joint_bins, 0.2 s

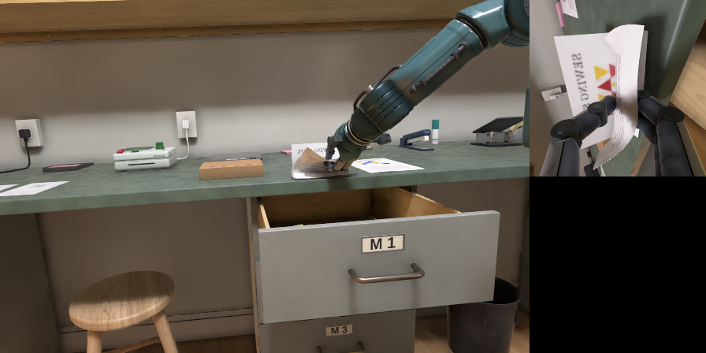R joints 56 -122 82 48 -86 45 -60, 505 323 228, 85 18 -49, -48 -10 -87, 0, tips 0 -8 122, 10 6 122, -10 6 122. Torso joints 654. Camera -228 532 336, 98 -8 -18, -9 -99 -5

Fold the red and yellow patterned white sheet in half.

130 125 134 126 118 131 137 0 128 128 128 128 128 128 128 128 128 130
